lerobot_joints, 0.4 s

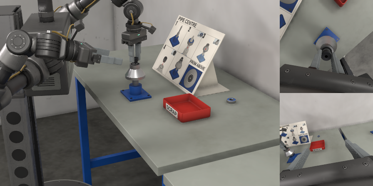R joints 109 120 -49 132 -60 28 -72, 311 -507 322, 91 30 -29, 32 -95 4, 110. L joints 129 -7 -98 95 -72 38 151, 412 -64 171, 0 0 -100, -70 -71 0, 28. Torso joints 620. Base. Camera 304 -1870 754, 6 92 -38, 100 -8 -2
{"right_j1.pos": 108.6, "right_j2.pos": 120.1, "right_j3.pos": -49.2, "right_j4.pos": 132.0, "right_j5.pos": -59.7, "right_j6.pos": 27.5, "right_j7.pos": -71.8, "right_grip.pos": 100, "left_j1.pos": 129.5, "left_j2.pos": -7.5, "left_j3.pos": -98.1, "left_j4.pos": 94.8, "left_j5.pos": -72.1, "left_j6.pos": 37.6, "left_j7.pos": 151.1, "left_grip.pos": 26, "t1.pos": 619.7, "forward.pos": 0.0, "left.pos": 0.0, "turn_left.pos": 0.0}

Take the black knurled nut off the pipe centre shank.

{"right_j1.pos": 108.6, "right_j2.pos": 120.1, "right_j3.pos": -49.2, "right_j4.pos": 132.1, "right_j5.pos": -59.7, "right_j6.pos": 27.5, "right_j7.pos": -71.8, "right_grip.pos": 100, "left_j1.pos": 129.8, "left_j2.pos": -7.5, "left_j3.pos": -97.5, "left_j4.pos": 94.2, "left_j5.pos": -73.2, "left_j6.pos": 38.2, "left_j7.pos": 154.1, "left_grip.pos": 17, "t1.pos": 619.7, "forward.pos": -0.1, "left.pos": 0.0, "turn_left.pos": 0.0}
